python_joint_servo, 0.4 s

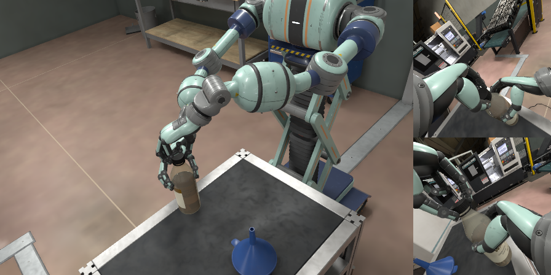R joints 70 3 -73 48 31 -21 109, 792 114 122, 30 85 -43, 94 -33 0, 59, tips 16 11 124, 21 84 125, 4 85 125, -12 85 121. L joints 89 15 -68 41 78 -59 -9, 793 113 208, 9 -6 -99, -85 52 -11, 28, tips 17 -23 124, 24 -65 126, 6 -66 125, -10 -41 57. Torso joints 455. Camera 1110 696 772, -46 -64 -62, -74 66 -13
right.servo_j([1.220, 0.049, -1.269, 0.843, 0.544, -0.374, 1.906])
right.gripper.move(0.059)
right.move_thumb(0.016, 0.011, 0.124)
right.move_index(0.021, 0.084, 0.125)
right.move_middle(0.004, 0.085, 0.125)
right.move_ring(-0.012, 0.085, 0.121)
left.servo_j([1.545, 0.258, -1.180, 0.713, 1.365, -1.034, -0.156])
left.gripper.move(0.028)
left.move_thumb(0.017, -0.023, 0.124)
left.move_index(0.024, -0.065, 0.126)
left.move_middle(0.006, -0.066, 0.125)
left.move_ring(-0.010, -0.041, 0.057)
torso.move(0.455)

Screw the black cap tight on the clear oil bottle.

right.servo_j([1.220, 0.055, -1.270, 0.851, 0.550, -0.376, 1.905])
right.gripper.move(0.045)
right.move_thumb(0.017, 0.044, 0.117)
right.move_index(0.020, 0.067, 0.123)
right.move_middle(0.004, 0.075, 0.123)
right.move_ring(-0.011, 0.080, 0.121)
left.servo_j([1.547, 0.254, -1.182, 0.708, 1.361, -1.039, -0.147])
left.gripper.move(0.032)
left.move_thumb(0.016, -0.020, 0.124)
left.move_index(0.023, -0.067, 0.125)
left.move_middle(0.006, -0.069, 0.125)
